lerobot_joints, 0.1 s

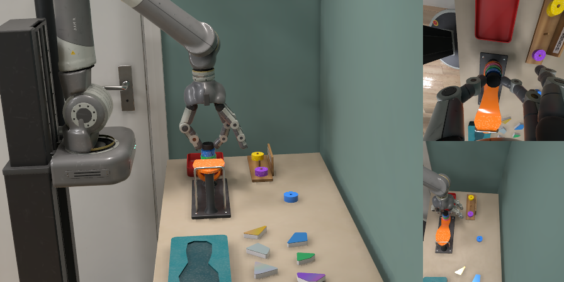R joints 2 -8 1 137 -15 59 -21, 378 -6 136, 1 0 -100, 100 7 1, 28, tips 0 -26 176, 30 95 176, 0 25 178, -30 95 176. Torso joints 656. Camera 374 -1842 755, 1 95 -32, 100 -2 -4
{"j1.pos": 2.4, "j2.pos": -8.0, "j3.pos": 1.0, "j4.pos": 137.3, "j5.pos": -15.2, "j6.pos": 58.5, "j7.pos": -21.0, "grip.pos": 18, "thumb_x.pos": 0.0, "thumb_y.pos": -26.4, "thumb_z.pos": 175.6, "index_x.pos": 30.3, "index_y.pos": 94.6, "index_z.pos": 176.2, "middle_x.pos": 0.0, "middle_y.pos": 24.6, "middle_z.pos": 177.7, "ring_x.pos": -30.3, "ring_y.pos": 94.6, "ring_z.pos": 176.3, "t1.pos": 656.4}

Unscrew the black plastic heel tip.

{"j1.pos": 0.5, "j2.pos": -8.0, "j3.pos": -0.9, "j4.pos": 137.1, "j5.pos": -15.4, "j6.pos": 58.8, "j7.pos": -40.5, "grip.pos": 9, "thumb_x.pos": 0.0, "thumb_y.pos": -20.2, "thumb_z.pos": 173.1, "index_x.pos": 30.3, "index_y.pos": 94.3, "index_z.pos": 176.3, "middle_x.pos": 0.0, "middle_y.pos": 12.9, "middle_z.pos": 173.9, "ring_x.pos": -30.3, "ring_y.pos": 94.2, "ring_z.pos": 176.4, "t1.pos": 656.4}
